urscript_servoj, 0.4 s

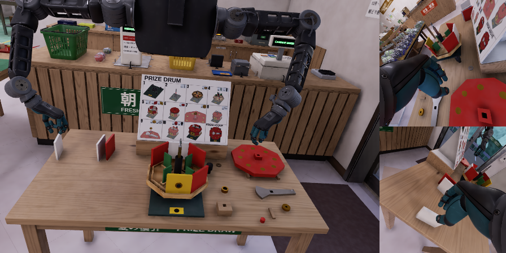R joints 58 96 -110 101 133 -51 -126, 221 -473 925, 0 0 -100, -11 99 0, 22, tips 15 28 124, 23 65 126, 6 65 125, -10 40 66. L joints 44 101 -92 120 127 -23 -83, 282 388 972, 0 0 -100, -48 88 0, 16, tips 15 -31 124, 24 -62 125, 6 -62 125, -10 -40 66. Torso joints 529. Base. Camera 1209 -11 1516, -88 9 -47, 5 99 10
servoj([1.0201, 1.6800, -1.9222, 1.7571, 2.3130, -0.8908, -2.2001]) # right
rq_move(197) # right
set_thumb([0.015, 0.028, 0.124]) # right
set_index([0.023, 0.065, 0.126]) # right
set_middle([0.006, 0.065, 0.125]) # right
set_ring([-0.010, 0.040, 0.066]) # right
servoj([0.7623, 1.7600, -1.6108, 2.0935, 2.2131, -0.4057, -1.4553]) # left
rq_move(213) # left
set_thumb([0.015, -0.031, 0.124]) # left
set_index([0.024, -0.062, 0.125]) # left
set_middle([0.006, -0.062, 0.125]) # left
set_ring([-0.010, -0.040, 0.066]) # left
set_torso([0.529])
set_base([0.000, 0.000, 0.0000])

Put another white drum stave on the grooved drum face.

servoj([1.0053, 1.6406, -1.9427, 1.7200, 2.3430, -0.8635, -2.2336]) # right
rq_move(195) # right
set_ring([-0.010, 0.040, 0.065]) # right
